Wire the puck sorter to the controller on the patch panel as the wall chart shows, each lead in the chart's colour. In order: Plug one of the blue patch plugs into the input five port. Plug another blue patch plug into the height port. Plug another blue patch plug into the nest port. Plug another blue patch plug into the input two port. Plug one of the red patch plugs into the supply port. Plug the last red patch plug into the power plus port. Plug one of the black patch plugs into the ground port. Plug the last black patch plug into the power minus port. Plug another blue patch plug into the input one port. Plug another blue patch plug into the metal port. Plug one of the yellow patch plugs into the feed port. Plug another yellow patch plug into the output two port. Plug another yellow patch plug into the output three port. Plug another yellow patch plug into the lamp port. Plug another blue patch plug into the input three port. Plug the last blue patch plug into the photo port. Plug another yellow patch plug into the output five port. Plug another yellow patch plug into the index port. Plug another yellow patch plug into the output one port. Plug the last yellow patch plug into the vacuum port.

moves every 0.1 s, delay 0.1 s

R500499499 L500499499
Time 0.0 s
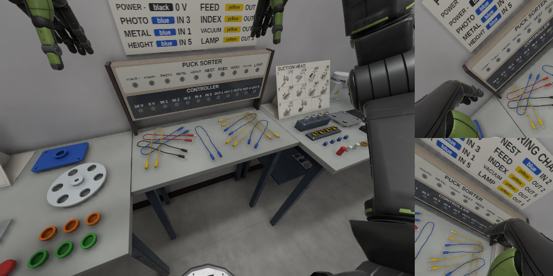C541 R537513367500600500481500598096t515488623i521606624m504606625r487607622l472604602e577525314 L434517331500600500520500402096t515512623i521394624m504394625r487393622l472396602e395522275 E489541

Lm500502500
Li498500500m500519499r500511501l500502501
Li496500500m500544485r500542494l502524507
R500499498 Li495500500m502556462r502564467l506554496
Lm502542456r503552448l507562468
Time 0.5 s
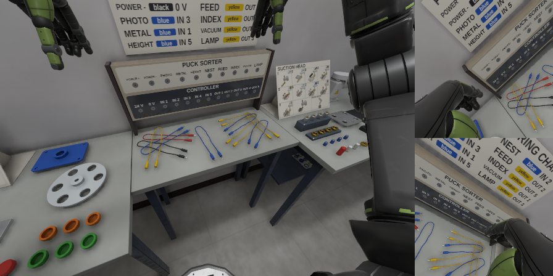C541 R536513367500600500480500598096t515488623i521606624m504606625r487607622l472604602e577525314 L434517331500600500520500402081t515512623i518394624m504438610r488435615l474421609e395522275 E489541

L500499498i498500500m502519468r502524454l504539454
Lr501504475l502512462
Lm500502493
Lm500500495r500500498
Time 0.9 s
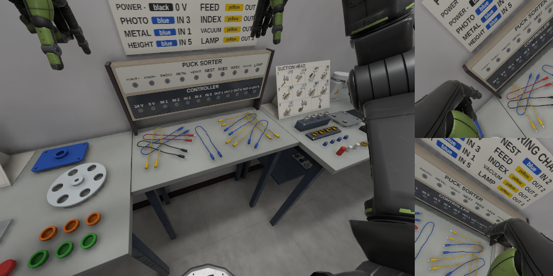C541 R536513367500600500480500598096t515488623i521606624m504606625r487607622l472604602e577525314 L434517331500600500520500402072t515512623i516395624m506457578r490460568l479461562e395522275 E489541

Rm500498500 Lr500500498l500500498
Ri498500500m500481499r500489501l500498501
Ri496500500m500456485r500458494l502476507
Ri495500500m502444462r502436467l506446496
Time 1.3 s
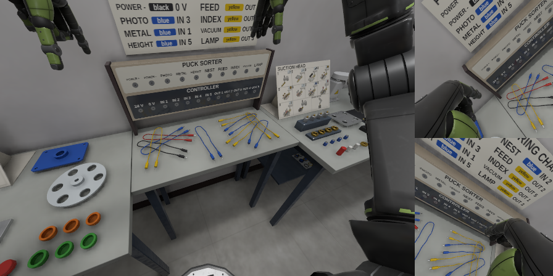C541 R537514367500600500481500598092t515488623i519606624m504585623r487592623l472598605e577525314 L434517331500600500520500402072t515512623i516395624m506456574r490460566l478461560e395522275 E489541

Rm502458456r503448447l507438468
Ri498500500m502481468r502475456l504461454
Rl502488462
Rm500498493
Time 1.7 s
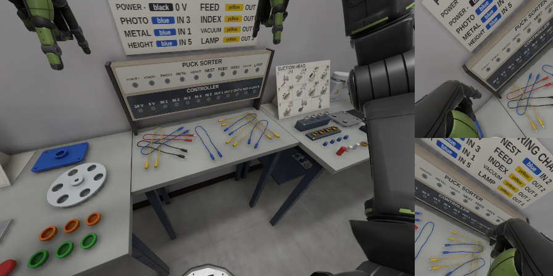C541 R537513367500600500481500598071t515488623i516605624m506544579r490540571l478539565e577525314 L434517331500600500520500402072t515512623i516395624m506456574r490460566l478461560e395522275 E489541

Rm500500495r500501495l501500494
R500496499l500500498 L500497499
R500490499e499491500 L500490499e500492501
R500482498e500483501 L500482498e500483500
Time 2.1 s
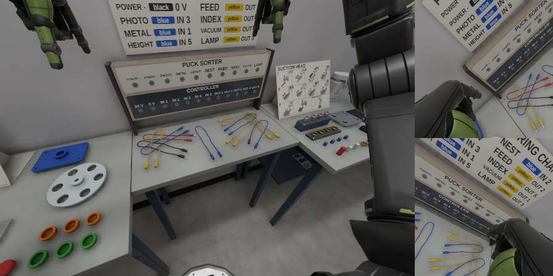C541 R537513367500600499481500598072t515488623i516605624m506544574r490540567l479539560e576524313 L434517331500600500520500402072t515512623i516395624m506456574r490460566l478461560e395522275 E489541

R500475498e499477500 L501475498e501477500
R500473499e497475499 L500473499e503476501
R500474499e497476500 L500474499e502477501
R500477498e499479501 L500477498e500479500
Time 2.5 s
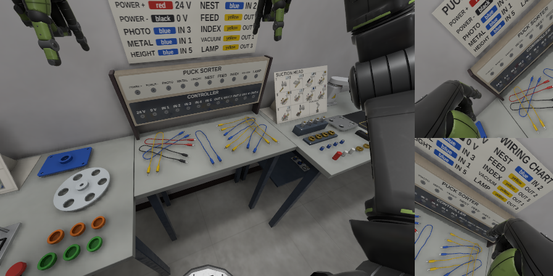C541 R537512367500600500480500598072t515488623i516605624m506544574r490540567l478539560e576523313 L434515331500600500519500402072t515512623i516395624m506456574r490460566l478461560e395521275 E489541

R500478498e500480500 L500479498e500480500
R500479498e500480500 L500480499e500481500
R500480498e500481501 L500481499e500481501
R500486498e503486502 L500485498e497484501
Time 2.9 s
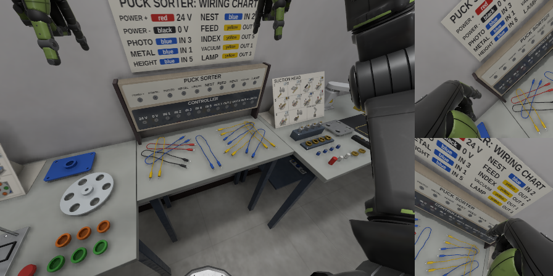C541 R536512367500600500480500598072t515488623i516605624m506544574r490540567l478539560e576523313 L434516331500600500519500402072t515512623i516395624m506456574r490460566l478461560e395521275 E489541

R500493499
L500498499
hold
hold
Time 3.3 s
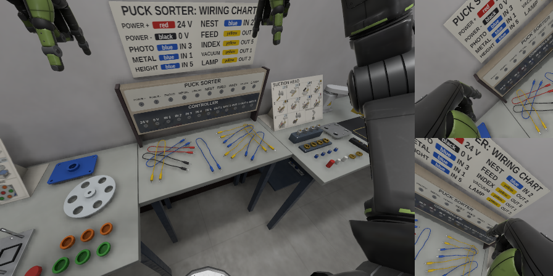C541 R536514367500600500481500598072t515488623i516605624m506544574r490540567l478539560e577525313 L434518331500600500520500402072t515512623i516395624m506456574r490460566l478461560e395522274 E489541

hold
R503505493497504501500t500501500i500499500 L495501491498496498500t500499500i500501500e494497492
R507513487494510503500t500507502i500493502m500500499r500500499l501500499e515502495 L489505483495490495500t500493502i500507502m500500499r500499499l501500499e487494482
R512524479489518506500t500504501i500496501m501500500l501500500e531500487 L479508471492483490500t500496501i500504501m501500500r500499500l501500500e478492469
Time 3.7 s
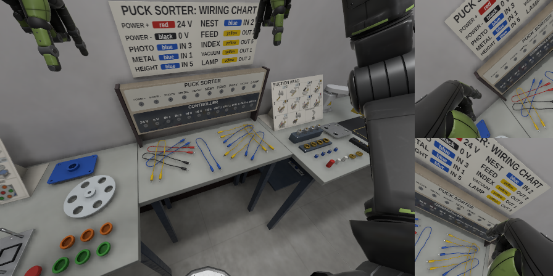C541 R538516364498600495487504599069t515490623i516603624m506544574r490540567l479539560e580525312 L432519327504600496526496404069t515510623i516397624m506456574r490460566l478461560e392521270 E489541

R516534471484524510500t500507502i500492502e539501482 L471512460489477486500t500493502i500508502e472493458
R520542465480529513500t500516503i500484503m500500498r500500498l500500499e543509479 L466518454487472482500t500484503i500516503m500500498r500500498l500500498e469500452
R522546462478531516500t500510500i499490499m499500500r501500500l500500501e546515475 L466525455486470479500t500490500i499510499m499500500r500501500l500501500e469510451
R522548463479530518500t500507498i499492494r500500501l500500501e548518468 L471536463487470476500t500493498i499508494r500500501l500501500e470518450
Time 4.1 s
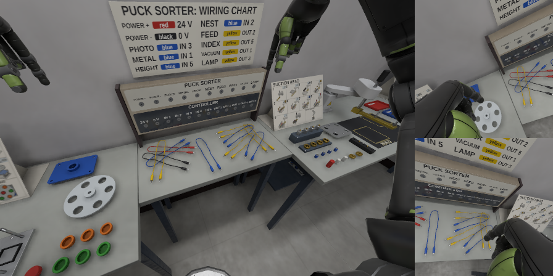C541 R545534351474593475523531592048t515503626i515588627m506544573r490540565l479539559e599529304 L420527310532594486556469423048t515497626i515412627m506456573r490460565l479461559e379521251 E489541

R522549464479529519500t500502495i500498491r500500501l500500501e549522463 L477546471488471475500t500498495i500502491l500500501e473527451
R522549463480528521500t500504492i501491483m500500501e547532458 L483556477490472473500t500496492i501509483m500500501e474541454
R521548462482527523500t500510484i501490486 L486561480492473473500t500490484i501510486e478550455
R520545464485524523500t500510485i501490490 L488560483494476474500t500490485i501510490e485549453
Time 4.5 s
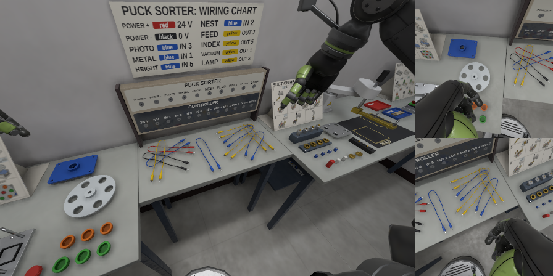C541 R552554335437571470542564564036t516510617i516578610m506544574r490540566l479539560e619542286 L413549300570571496563436456036t516490617i516422610m506456574r490460566l479461560e368537230 E489541

R518540468488520521500t501511489i501490497 L490553486497480477500t501489489i501510497
R514530476492514516500t501511496i501495500 L493540489499485482500t501489496i501505500
R509519485495509510500t501510499i500495500 L495525492499491489500t501490499i500505500
R504509493498504505500t500503499i500497500 L497512497499496495500t500497499i500503500
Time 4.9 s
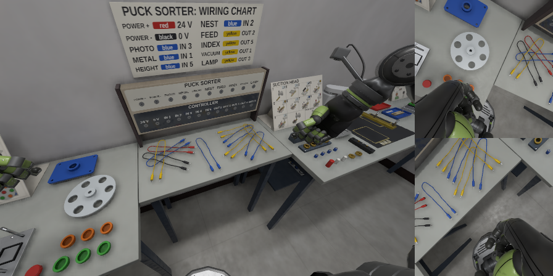C541 R557567326416550479536581546019t517523607i517570608m506544574r490540566l479539560e629553267 L410566297586550512551419471019t517477607i517430608m506456574r490460566l479461560e366552215 E489541

hold
R500500501500500500500t500499500 Lt500501500
Rt501502500i500499500 Lt501498500i500501500
R501499499t500502500i500499500 Lt500498500i500501500
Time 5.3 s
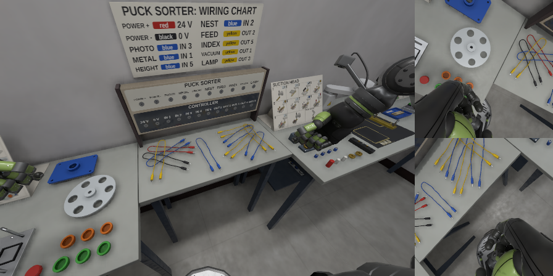C541 R557568325415549480536582545017t517524606i517568608m506544574r490540566l479539560e629553265 L410567296586549512550418472017t517476606i517432608m506456574r490460566l479461560e366552213 E489541

Rt500504499i501494498m500500498r500500498l500500498 Lt500496499i501506498m500500498r500500498l500500498
R501498498t500502500i500499500m501500500r500500499l500500499 L500498498t500498500i500501500m501500500r500500499l501500500
R501498498t500503499i500497499m500500499 L500498498t500497499i500503499m500500499l500500499
Rt500500501i499502501m500500501r500500501l501500501 L500498498t500500501i499498501m500500501r500500501l500500501
